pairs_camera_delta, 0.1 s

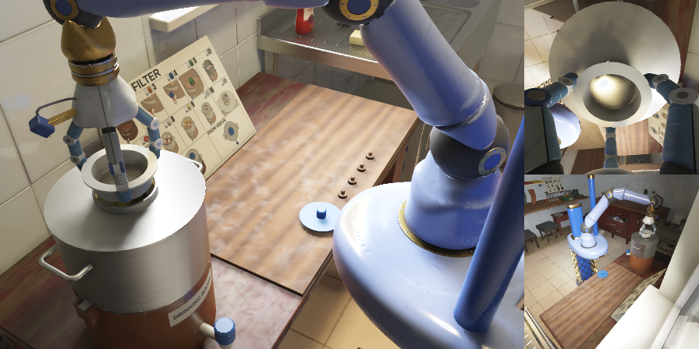R -209 -9 747, 4 80 60, -29 -56 77, 100, tips 0 -60 147, 49 27 147, -50 27 147. Base. Camera 805, -1 -79 -62

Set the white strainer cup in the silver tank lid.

position x=+0 y=+2 z=+1 rotation rx=+0.0 ry=-0.1 rz=+0.1 grip=-15 thumb thumb_x=+0 thumb_y=+8 thumb_z=+0 index index_x=-7 index_y=-5 index_z=+0 middle middle_x=+7 middle_y=-6 middle_z=+0 | base forward=+0 left=+0 turn_left=+0.0
